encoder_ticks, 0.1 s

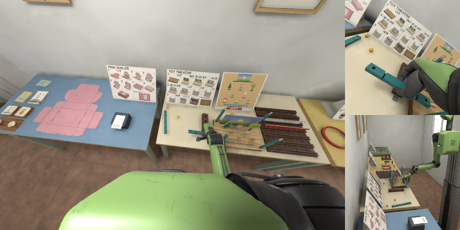R joints -12 7 100 -49 12, 428 -208 920, 6 1 -100, 99 -14 6, 17, tips 15 30 124, 24 61 125, 6 62 125, -10 42 56. Torso joints 939. Base. Camera 117 2 1678, 51 2 -86, 3 -100 0
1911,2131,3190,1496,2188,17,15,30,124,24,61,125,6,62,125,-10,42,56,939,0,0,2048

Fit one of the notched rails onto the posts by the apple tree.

1948,2202,3204,1402,2301,2,17,51,117,22,51,122,5,53,121,-10,42,57,939,0,0,2048
